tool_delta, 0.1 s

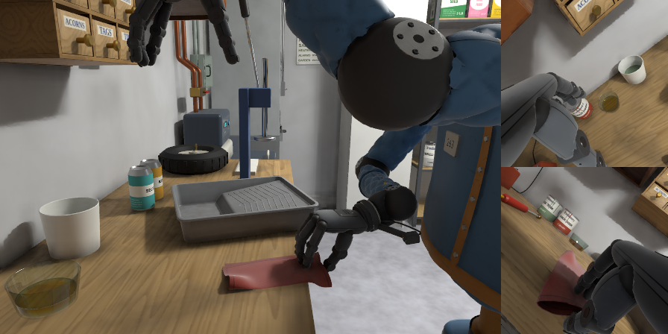R 110 351 639, -57 82 -10, -79 -58 -20, 30, tips 17 4 124, 24 49 124, 6 51 125, -13 49 121. L -84 -29 514, 0 100 0, 100 0 -7, 96, tips 17 13 122, 29 -106 123, 6 -107 125, -18 -107 121. Camera 365, 0 24 97, 100 1 0

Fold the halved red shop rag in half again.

R500500500500500500478t501518499i499492497m500493498r501499500 L500500500
